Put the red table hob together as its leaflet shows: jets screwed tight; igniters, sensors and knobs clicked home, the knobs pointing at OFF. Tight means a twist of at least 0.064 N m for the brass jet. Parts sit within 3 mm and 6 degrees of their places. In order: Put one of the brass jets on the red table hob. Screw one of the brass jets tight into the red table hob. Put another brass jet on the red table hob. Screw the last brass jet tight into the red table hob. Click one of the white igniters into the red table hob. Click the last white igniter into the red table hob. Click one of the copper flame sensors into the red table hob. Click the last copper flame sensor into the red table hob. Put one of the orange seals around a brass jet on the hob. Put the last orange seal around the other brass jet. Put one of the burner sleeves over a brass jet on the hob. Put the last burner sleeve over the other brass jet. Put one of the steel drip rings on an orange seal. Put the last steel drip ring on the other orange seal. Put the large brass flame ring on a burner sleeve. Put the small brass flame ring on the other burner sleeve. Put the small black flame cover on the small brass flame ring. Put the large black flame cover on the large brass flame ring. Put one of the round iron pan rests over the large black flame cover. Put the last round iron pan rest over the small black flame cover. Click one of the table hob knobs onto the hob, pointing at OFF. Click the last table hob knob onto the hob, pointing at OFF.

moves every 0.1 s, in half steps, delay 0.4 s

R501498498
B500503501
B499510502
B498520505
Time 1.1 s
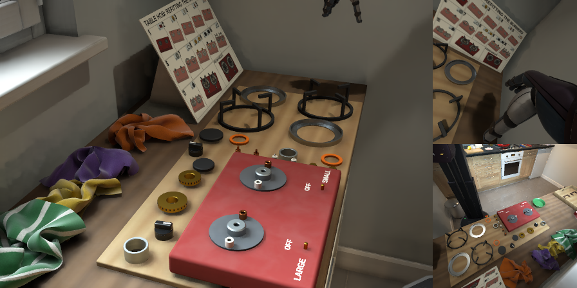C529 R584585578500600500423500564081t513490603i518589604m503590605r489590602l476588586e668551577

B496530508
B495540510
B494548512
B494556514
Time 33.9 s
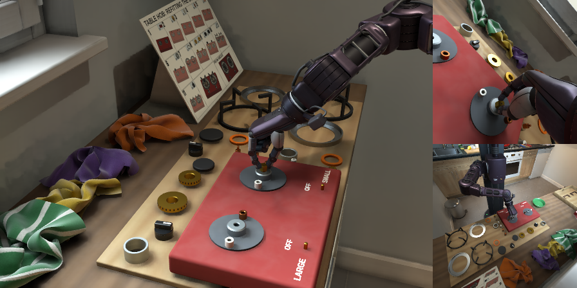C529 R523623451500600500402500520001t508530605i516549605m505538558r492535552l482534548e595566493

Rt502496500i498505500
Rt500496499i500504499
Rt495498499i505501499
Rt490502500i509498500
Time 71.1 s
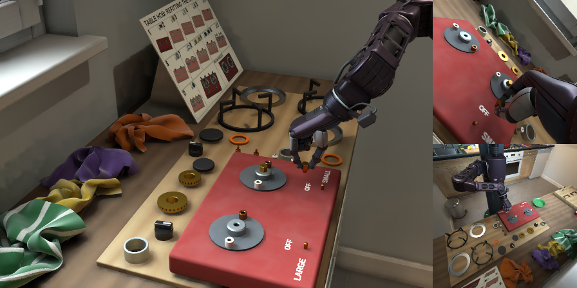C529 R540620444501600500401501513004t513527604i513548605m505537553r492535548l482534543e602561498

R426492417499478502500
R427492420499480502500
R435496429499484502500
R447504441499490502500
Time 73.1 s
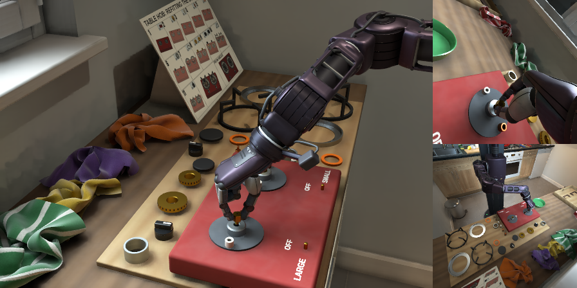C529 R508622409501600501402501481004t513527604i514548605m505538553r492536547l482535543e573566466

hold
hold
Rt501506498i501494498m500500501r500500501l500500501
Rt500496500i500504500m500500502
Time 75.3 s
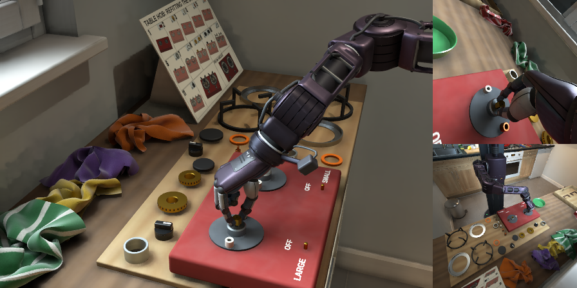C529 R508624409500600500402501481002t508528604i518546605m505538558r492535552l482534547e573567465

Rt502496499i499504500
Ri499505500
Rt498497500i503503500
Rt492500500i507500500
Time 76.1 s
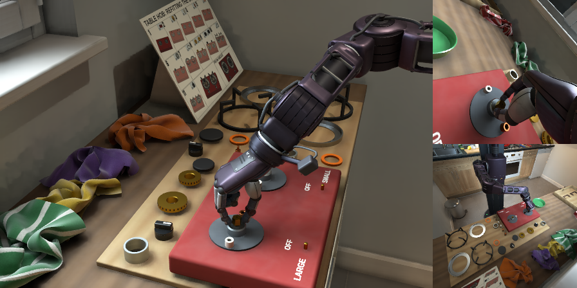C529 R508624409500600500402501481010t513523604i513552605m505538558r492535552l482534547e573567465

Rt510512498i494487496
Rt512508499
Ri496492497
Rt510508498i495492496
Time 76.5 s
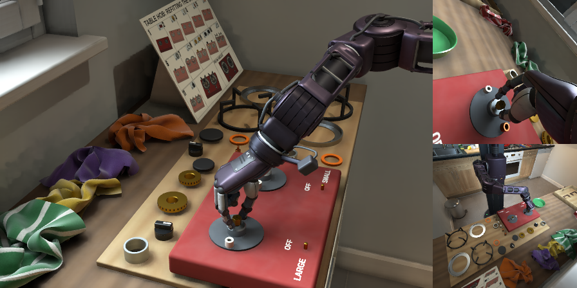C529 R508624409501600500402501481003t502527604i524548605m505538558r492535552l482534547e573567465

Rt510509497
Rt510510496
Rt510512496i497490495
hold
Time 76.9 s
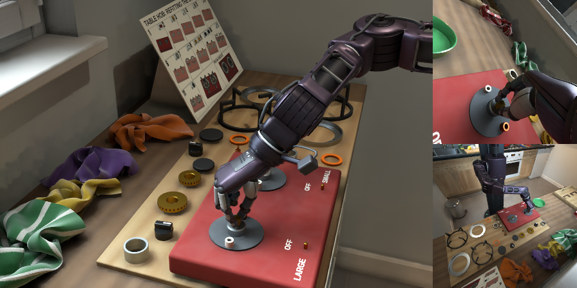C529 R508624409500600500402500481000t506529604i522543605m505538558r492535552l482534547e573567465

Rt509513495i498489495
Rt508514495
Rt503500500i498501500
Rt502498500i498503500
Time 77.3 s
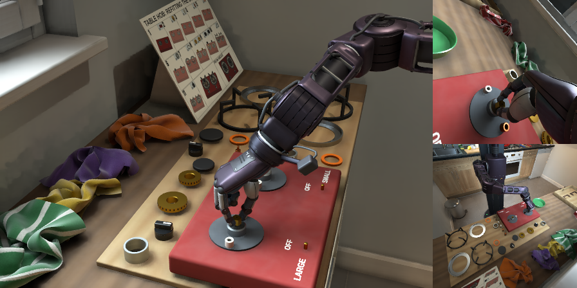C529 R508624409500600500402501481002t508527604i518546605m505538558r492535552l482534547e573567465

Rt502496500i499505500
Rt500497500i501504500
Rt495499500i505502500
Rt490502500i509498500
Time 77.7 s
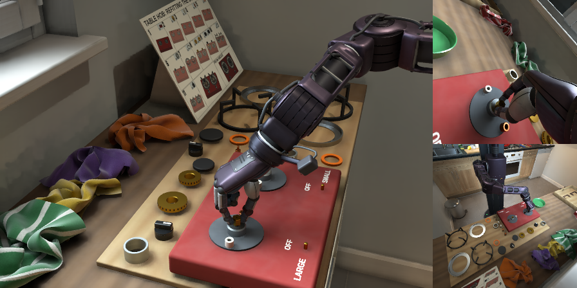C529 R508624409500600500402501481005t512526604i514548605m505538558r492535552l482534547e573567465

Rt489505500i510495500
Rt493506500i506494500
Rt501509499i499492498
Rt508512498i494488496
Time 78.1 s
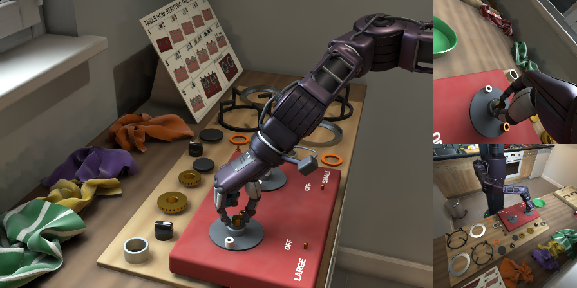C529 R508624409501600500402501481010t512522604i515552605m505538558r492535552l482534547e573567465

Rt511512497i494487495
Rt511508498i496492497
hold
Rt511508498i496491496
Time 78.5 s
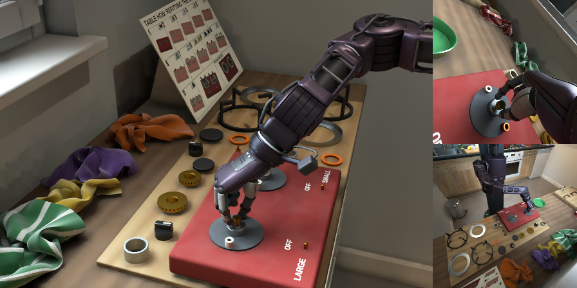C529 R508624409501600500402501481001t502528604i524546605m505538558r492535552l482534547e573567465

Rt510510497
Rt510511496i496490495
Rt510512496
hold
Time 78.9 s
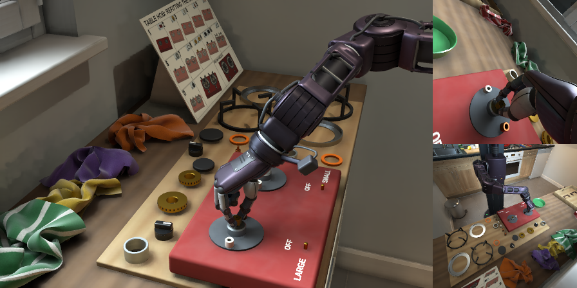C529 R508624409500600500402500481000t505529604i520545605m505538558r492535552l482534547e573567465

Rt509514495
hold
Rt503499499i498502500
Rt502496500i498505500
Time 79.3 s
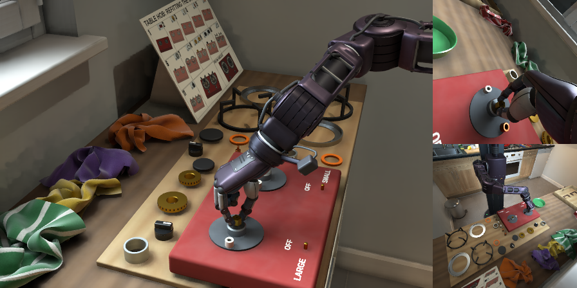C529 R508624409500600500402501481003t509527604i516547605m505538558r492535552l482534547e573567465

Rt501496500i499505500
Rt497498500i503503500
Rt492501500i508500500
Rt489504500i510496500
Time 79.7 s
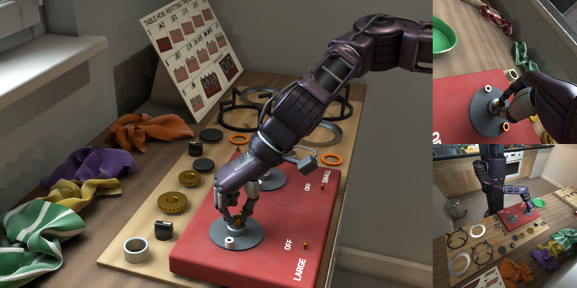C529 R508624409500600500402501481005t512526604i514548605m505538558r492535552l482534547e573567465

Rt491506500i508494500
Rt498507499i503493499
Rt506510499i497490498
Rt510512498i493487496
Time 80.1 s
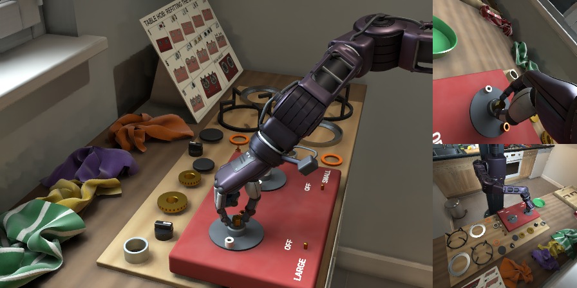C529 R508624409500600500402501481010t510523604i516552605m505538558r492535552l482534547e573567465

Rt511508499i494491497
hold
Rt510509498i497491496
Rt510510497
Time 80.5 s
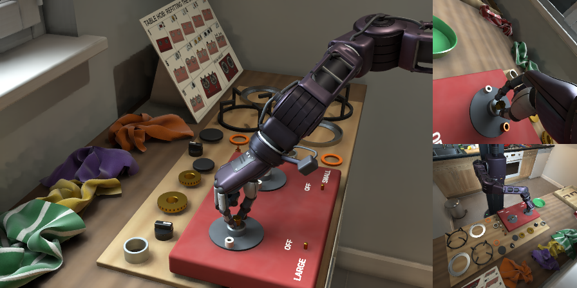C529 R508624409501600500402501481000t503529604i523544605m505538558r492535552l482534547e573567465

Rt510511496i498490495
Rt510512496i497489495
Rt509513495
hold
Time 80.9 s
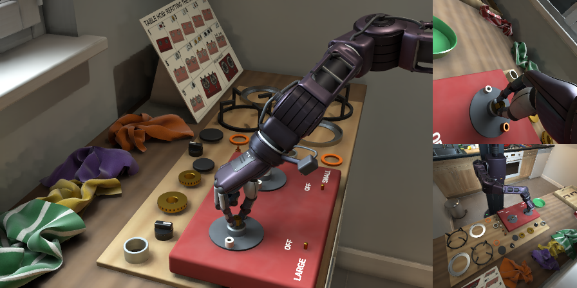C529 R508624409500600500402501481001t506528605i519545606m505538558r492535552l482534547e573567465

hold
Rt503500500i498501500
Rt502497500i498504500
Rt502496500i498505500
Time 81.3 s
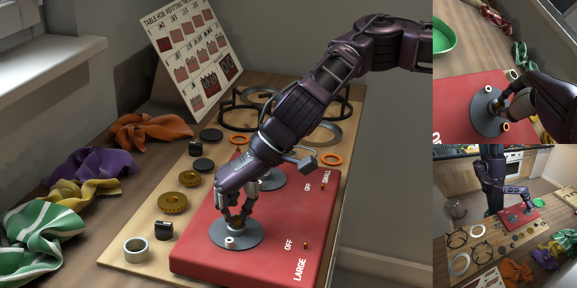C529 R508624409500600500402501481003t510527605i516547606m505538558r492535552l482534547e573567465

Rt499497499i502504499
Rt493499500i506501500
Rt490503500i510498500
Rt490505500i510495500
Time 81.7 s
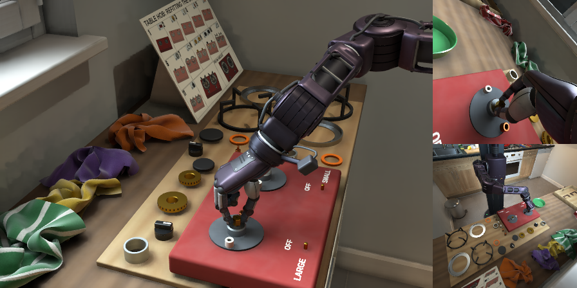C529 R508624409500600500402501481006t513525605i513549606m505538558r492535552l482534547e573567465

Rt495507499i505494499
Rt503509499i498491498
Rt509512498i494487496
Rt510512498i494487496
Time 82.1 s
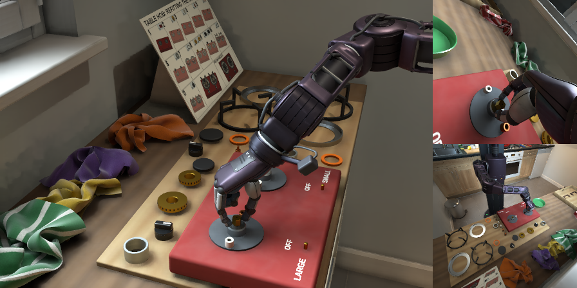C529 R508624409501600500402501481010t507523604i519552606m505538558r492535552l482534547e573567465

Rt511508499i496492497
Rt511508498i495492496
hold
Rt510510496
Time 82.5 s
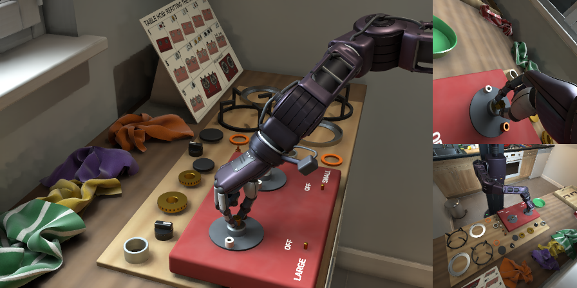C529 R508624409501600500402501481000t504530604i522544605m505538558r492535552l482534547e573567465

Rt510512496i497490495
Ri497489495
Rt509513496i497489495
Rt508514495
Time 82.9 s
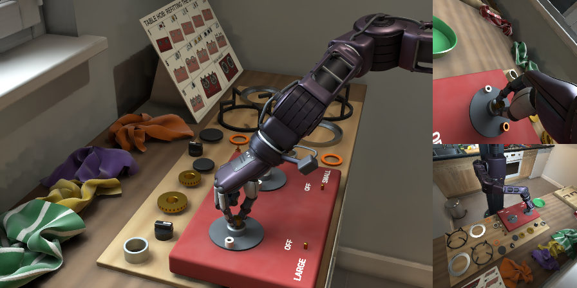C529 R508624409500600500402500481001t507528605i520545605m505538558r492535552l482534547e573567465

hold
Rt503498499i498503500
Rt502495500i498505500
Rt501496500i500505500
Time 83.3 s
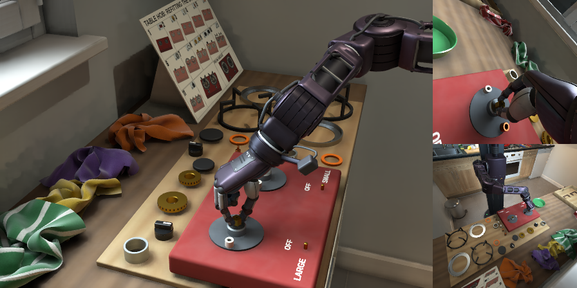C529 R508624409500600500402501481003t510527605i516547605m505538558r492535552l482534547e573567465

Rt496498500i504503500
Rt491502500i509499500
Rt489505500i510496500
Rt492506500i507494500
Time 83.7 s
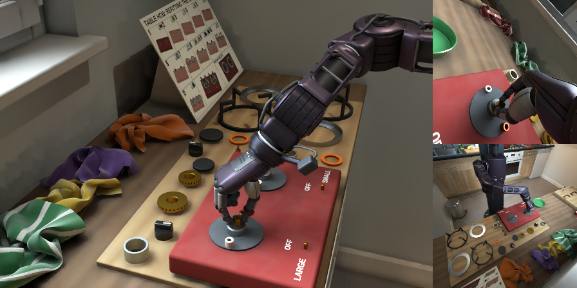C529 R508624409500600500402501481007t513524604i513550605m505538558r492535552l482534547e573567465

Rt500508500i501492499
Rt507511499i495489497
Rt510513497i493487495
R501500498t511508499i495491497
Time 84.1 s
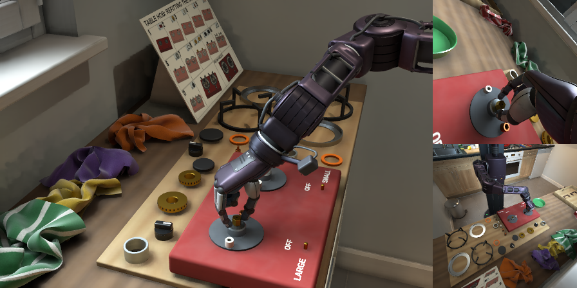C529 R508624409501600500402501481008t506524604i521551605m505538558r492535552l482534547e573567465

Rt511508498i497492497
Ri497491496
Rt510510496
Rt510511496i496490495
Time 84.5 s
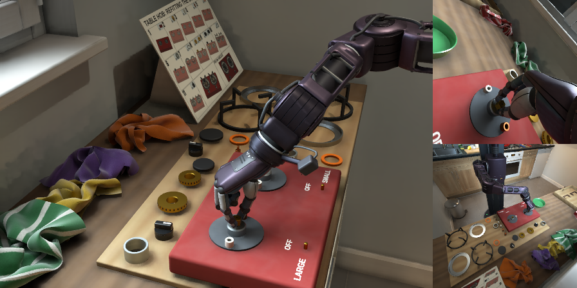C529 R508624409501600500402501481000t504530604i521544605m505538558r492535552l482534547e573567465

Rt509512496
Rt509513495
Ri499488495
Rt507514495
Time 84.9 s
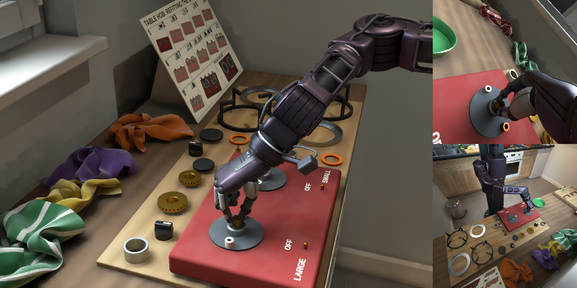C529 R508624409500600500402500481002t508528605i519546606m505538558r492535552l482534547e573567465

Rt502500500i498502500
Rt502497500i499505500
Rt501496500i499505500
Rt497497500i502503500
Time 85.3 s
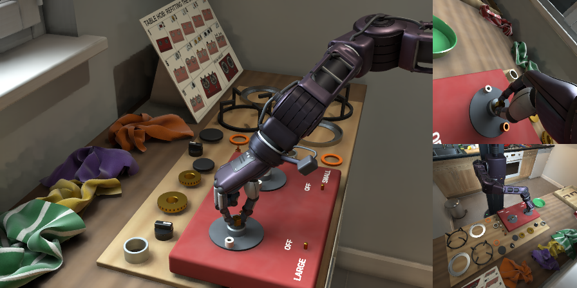C529 R508624409500600500402501481004t512526604i515547605m505538558r492535552l482534547e573567465

Rt492500500i507500500
Rt489504500i510497500
Rt490506500i509495500
Rt497507499i504493499
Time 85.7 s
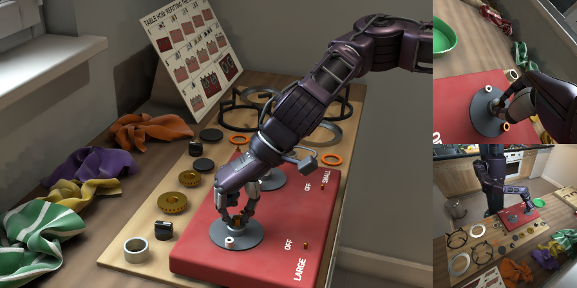C529 R508624409500600500402501481008t514524604i513551605m505538558r492535552l482534547e573568465

Rt504510499i497490498
Rt510512498i494487496
Rt512508499
Ri496492496
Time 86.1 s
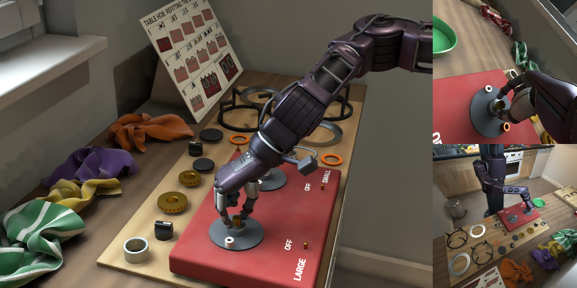C529 R508624409501600500402501481006t503525605i523550606m505538558r492535552l482534547e573568465

Rt510508498i495492496
Rt510509497
Rt510510496i496490495
Rt510512496i497490495
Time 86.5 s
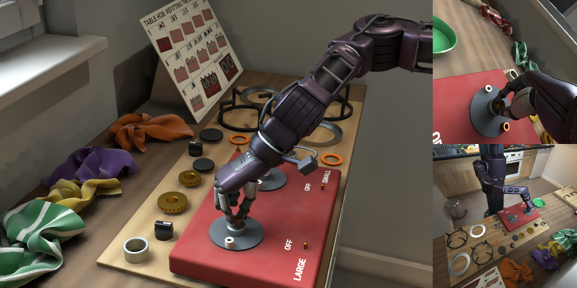C529 R508624409500600500402501481000t505530604i522543605m505538558r492535552l482534547e573567465

Rt509513495
Rt509514495i498488495
hold
Rt503500500i498501500
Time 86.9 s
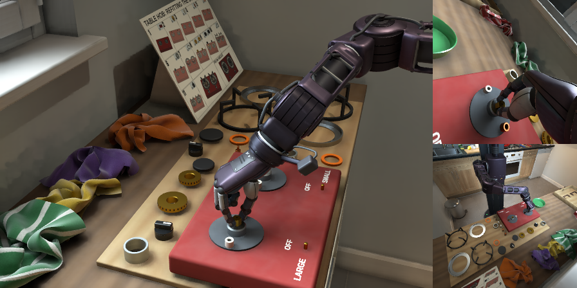C529 R508624409500600500402501481002t508527605i518546605m505538558r492535552l482534547e573567465

Rt502498500i499503500
Rt501496500i499505500
Rt499497500i501504500
Rt494499500i505502500
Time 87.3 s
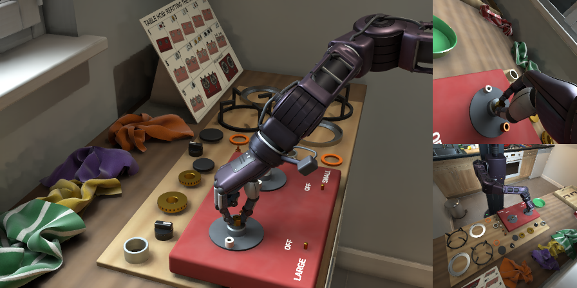C529 R508624409500600500402501481004t512526604i514547605m505538558r492535552l482534547e573568465

Rt490502500i509498500
Rt489505500i510495500
Rt494506499i506494499
Rt502509499i500492498
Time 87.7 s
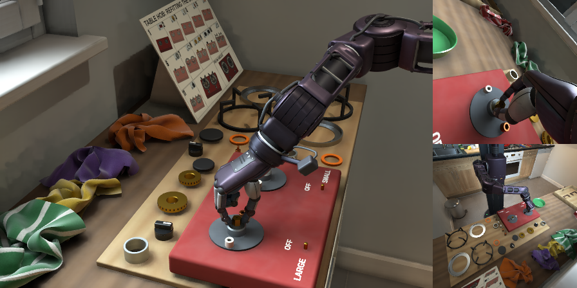C529 R508624409500600500402501481010t513523605i513552605m505538558r492535552l482534547e573568465

Rt509512498i495488497
Rt511512498i494487496
Rt511508499i496491497
Ri496492496
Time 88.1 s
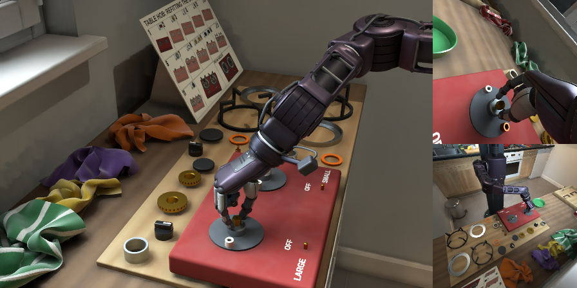C529 R508624409500600500402501481004t502526605i524548605m505538558r492535552l482534547e573567465

Rt510508498i495492496
Rt510509496i495491495
Rt511511496
hold
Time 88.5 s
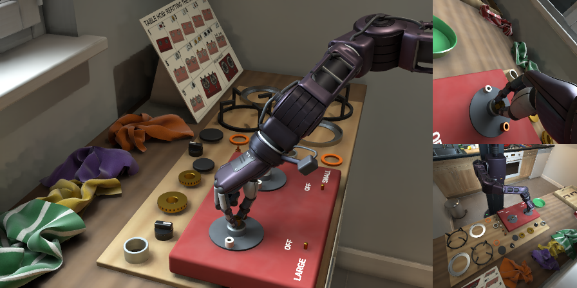C529 R508624409500600500402500481000t505530604i522543605m505538558r492535552l482534547e573567465

R503500499t509513495i498489495
hold
Rt508514495
Rt503499500i498502500
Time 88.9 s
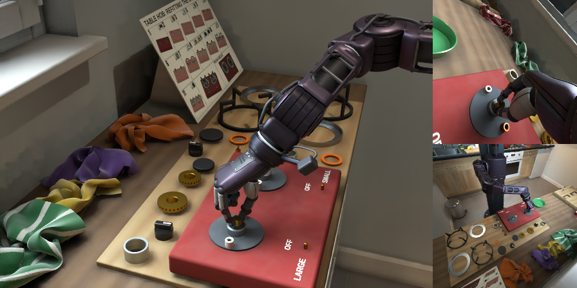C529 R508624409500600500402501481002t508527604i518546605m505538558r492535552l482534547e573567465

Rt503496500i499505500
Rt501496500
Rt497497500i504503500
Rt491501500i508500500
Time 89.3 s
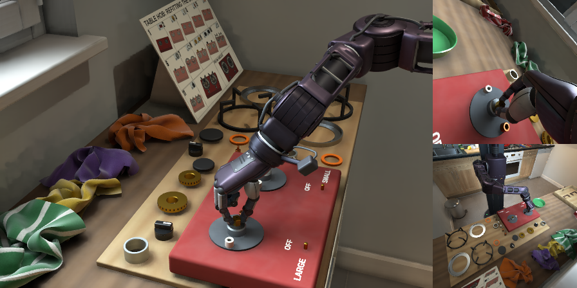C529 R508624409500600500402500481004t512526604i514547605m505538558r492535552l482534547e573568465

Rt489504500i511496500
Rt492506500i508494500
Rt498508499i502493499
Rt506510499i496489498
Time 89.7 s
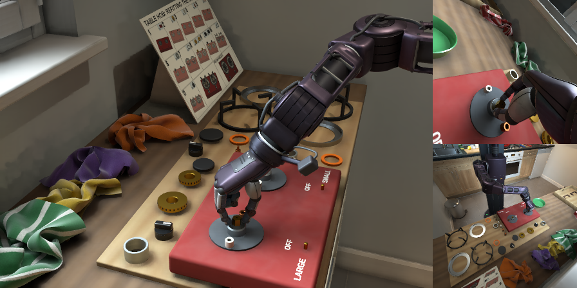C529 R508624409501600500402501481010t513523604i514552605m505538558r492535552l482534547e573568465

Rt509512498i493487496
Rt511508499i495491497
hold
Rt510508498i496492496
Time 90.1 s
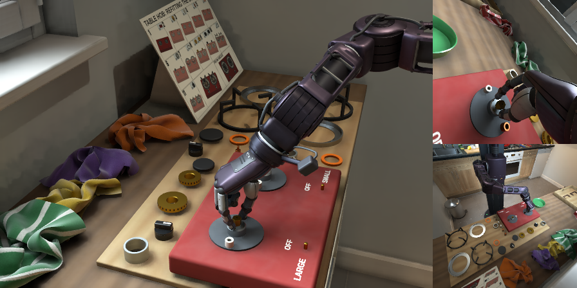C529 R508624409501600500402501481002t503528604i524547605m505538558r492535552l482534547e573568465

Rt510509497i496491495
Rt510510496i496490495
Rt510512496
Rt509513495i497489495
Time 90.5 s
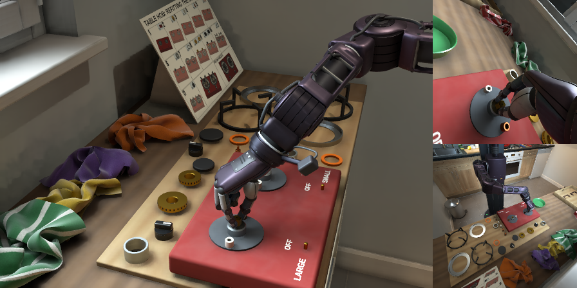C529 R508624409500600500402501481000t505529605i521544606m505538558r492535552l482534547e573568465

Ri498488495
Rt508514495
Rt502500500i499501500
Rt502497500i500504500
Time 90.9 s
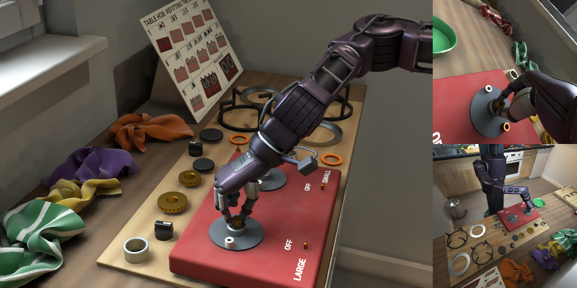C529 R508624409500600500402501481003t509527604i518546606m505538558r492535552l482534547e573568465

Rt501496500i499505500
Rt499497499i502503499
Rt493499500i506501500
Rt489503500i510497500
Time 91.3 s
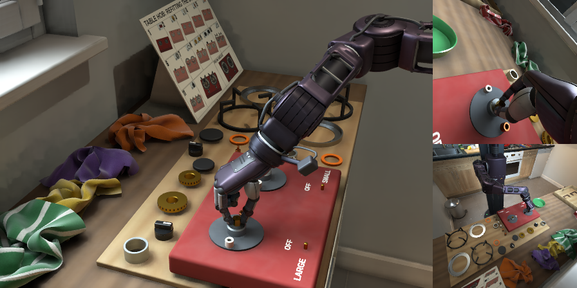C529 R508624409500600500402501481005t513526604i513548606m505538558r492535552l482534547e573568465

Rt489505500i510495500
Rt495507499i505494499
Rt503509499i498491498
Rt509512498i494488496
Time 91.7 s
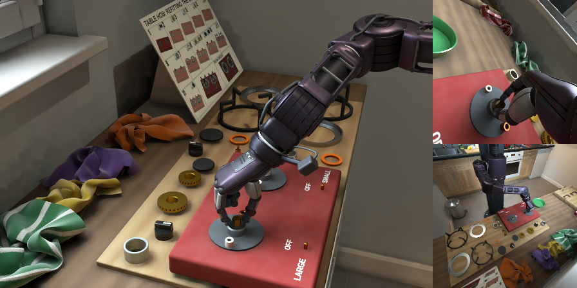C529 R508624409500600500402501481010t512523604i515552605m505538558r492535552l482534547e573568465

Rt510512498i494487496
Rt511507499i496492497
Rt511507498
Rt511508498i495491496
